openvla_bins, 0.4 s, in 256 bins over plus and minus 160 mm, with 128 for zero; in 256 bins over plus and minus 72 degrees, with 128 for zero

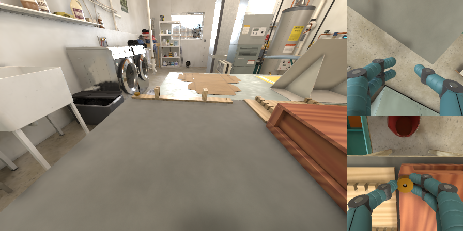R 666 -30 304, -1 85 53, -6 53 -84, 19, tips 0 -20 145, 12 15 146, -12 17 146. L -313 59 165, 0 85 53, 43 48 -77, 31, tips 0 25 146, 12 -23 146, -12 -24 147. Base. Head -30 32. Camera 249, 0 -85 -53

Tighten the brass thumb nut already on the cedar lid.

128 128 128 128 142 137 9 128 128 128 128 128 128 128 128 128 128 128 128 128 128 128 62 128 128 128 128 128 128 128 128 128 128 128 128 128 128
